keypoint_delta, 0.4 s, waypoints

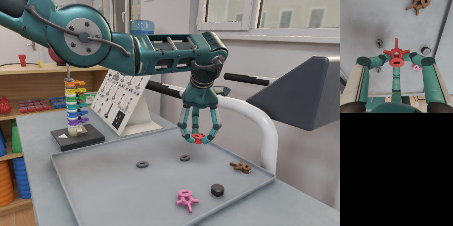R 83 258 590, 0 100 0, 2 0 -100, 28, tips 0 -24 152, 21 12 152, -16 9 152. Base. Camera 1231, 1 31 95, 100 -4 0

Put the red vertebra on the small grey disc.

R495425502500500485500500514t500503499i496498499m503498499 B500500500
